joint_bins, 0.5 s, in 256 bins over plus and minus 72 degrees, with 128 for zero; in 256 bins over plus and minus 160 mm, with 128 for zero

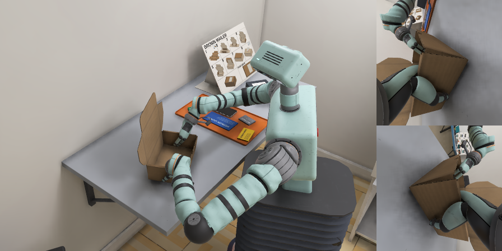R joints 39 49 -34 116 77 -66 -25, 499 -117 27, 49 2 -87, 4 100 5, 4, tips 11 24 104, 17 39 105, 4 42 104. L joints 55 57 -56 120 65 -55 -5, 491 98 28, 50 4 -86, -10 100 0, 4, tips 12 -25 104, 18 -41 105, 3 -42 105. Torso joints 204. Base. Camera 133 1171 1098, 19 -79 -59, -97 -24 0

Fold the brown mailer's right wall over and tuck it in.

120 133 133 135 124 128 136 0 128 128 128 128 128 128 128 128 128 133 123 125 124 133 129 121 0 128 128 128 128 128 128 128 128 128 128 128 128 128
